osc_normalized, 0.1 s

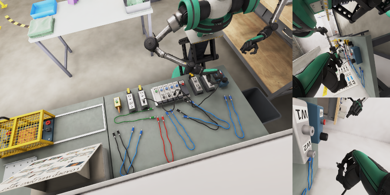R 485 -123 151, 91 25 -33, -15 94 29, 1, tips 19 36 106, 18 58 109, 6 45 62, -10 43 55, -22 42 50. L 332 171 167, 80 -43 -42, 47 88 0, 12, tips 17 -28 106, 17 -66 108, 6 -44 74, -10 -40 66, -21 -39 59. Base. Camera 876 -654 992, -46 3 -89, 25 96 -9

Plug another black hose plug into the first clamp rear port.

[-0.056, 0.005, -0.025, -0.076, -0.045, 0.067, 1.00, 0.000, 0.000, 0.000, 0.000, 0.000, 0.000, 0.000, 0.000, 0.000, 0.000, 0.000, 0.000, 0.000, 0.000, 0.000, 0.000, 0.000, 0.000, 0.000, 0.000, 0.000, 0.75, 0.000, 0.000, 0.000, 0.000, 0.000, 0.000, 0.000, 0.000, 0.000, 0.000, 0.000, 0.000, 0.000, 0.000, 0.000, 0.000, 0.000, 0.000]
